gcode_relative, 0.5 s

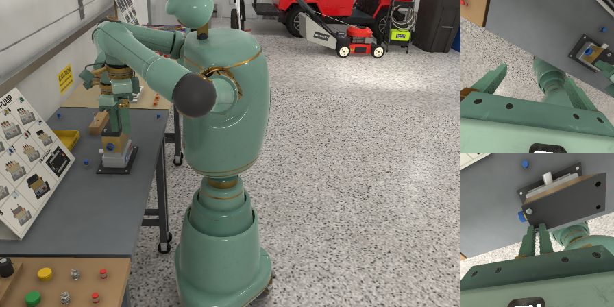R 384 73 1009, 0 1 -100, -35 -94 0, 9. L 350 271 1122, 0 0 -100, 5 -100 0, 110. Base. Camera 331 1276 1567, -24 -84 -49, -97 25 4

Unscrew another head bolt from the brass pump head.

T1 G91 G1 X0.7 Y-0.3 Z0.1 A-0.3 B-0.2 C57.1 S6.9
